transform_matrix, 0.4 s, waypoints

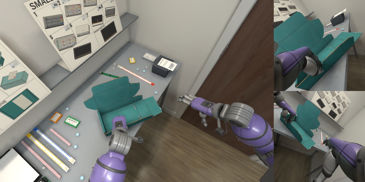R 468 -179 986, 14 1 -99, 94 30 14, 96, tips 15 -36 106, 21 130 107, 4 130 108, -12 131 104. L 565 151 900, 11 0 -99, -97 22 -10, 0, tips 17 -41 124, 22 -54 126, 5 -52 124, -12 -48 122. Base. Camera 305 187 1620, 51 -23 -83, -40 -92 0
right matrix: -0.298 0.944 0.140 0.468 0.954 0.299 0.011 -0.179 -0.032 0.136 -0.990 0.986; gripper: 0.096; thumb: 0.015 -0.036 0.106; index: 0.021 0.130 0.107; middle: 0.004 0.130 0.108; ring: -0.012 0.131 0.104
left matrix: -0.219 -0.970 0.105 0.565 -0.976 0.220 -0.004 0.151 -0.020 -0.104 -0.994 0.900; gripper: 0.000; thumb: 0.017 -0.041 0.124; index: 0.022 -0.054 0.126; middle: 0.005 -0.052 0.124; ring: -0.012 -0.048 0.122
base: 0.000 0.000 0.000

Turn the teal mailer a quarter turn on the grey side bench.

right matrix: -0.296 0.946 0.136 0.468 0.955 0.297 0.012 -0.179 -0.029 0.134 -0.991 0.986; ring: -0.012 0.131 0.105
left matrix: -0.483 -0.870 0.096 0.569 -0.875 0.482 -0.036 0.168 -0.015 -0.102 -0.995 0.899; thumb: 0.019 -0.070 0.109; index: 0.019 -0.032 0.116; middle: 0.005 -0.047 0.121; ring: -0.011 -0.044 0.120
